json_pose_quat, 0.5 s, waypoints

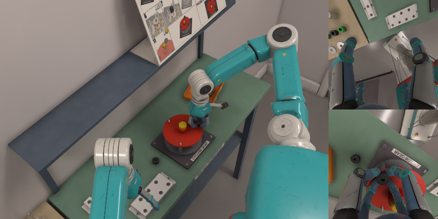R 325 -439 95, -1 0 -100, 61 79 0, 21, tips 0 -17 122, 16 0 123, 0 18 123, -19 0 122. L 419 17 322, 0 0 -100, 0 -100 0, 126, tips 0 73 123, 73 0 123, 0 -73 123, -73 0 123. Camera 197 328 1100, 21 -61 -77, -96 -27 -5
{"right": {"position": [0.325, -0.439, 0.095], "rotation": [0.002, -0.323, -0.946, 0.002], "gripper": 0.021, "thumb": [0.000, -0.017, 0.122], "index": [0.016, 0.000, 0.123], "middle": [0.000, 0.018, 0.123], "ring": [-0.019, 0.000, 0.122]}, "left": {"position": [0.419, 0.017, 0.322], "rotation": [0.000, -1.000, 0.000, 0.001], "gripper": 0.126, "thumb": [0.000, 0.073, 0.123], "index": [0.073, 0.000, 0.123], "middle": [0.000, -0.073, 0.123], "ring": [-0.073, 0.000, 0.123]}}

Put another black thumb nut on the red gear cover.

{"right": {"position": [0.325, -0.439, 0.096], "rotation": [0.003, -0.330, -0.944, 0.001], "gripper": 0.009, "thumb": [0.000, -0.018, 0.123], "index": [0.017, 0.000, 0.123], "middle": [0.000, 0.019, 0.123], "ring": [-0.020, 0.000, 0.123]}}
